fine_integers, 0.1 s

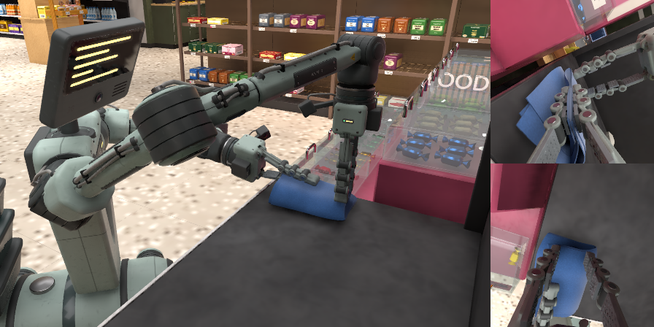R 577 -316 1000, -3 -3 -100, -60 -80 4, 40. L 534 -254 985, 73 -66 -17, -2 -27 96, 3. Camera 243 -920 1350, 21 89 -41, 97 -24 -1
57721,-31631,100005,29447,-9904,-251,3963,53350,-25359,98460,17180,5492,7568,317

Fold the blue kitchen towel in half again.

58041,-31373,98505,29483,-9867,-208,3963,53358,-25378,98444,17185,5507,7557,23
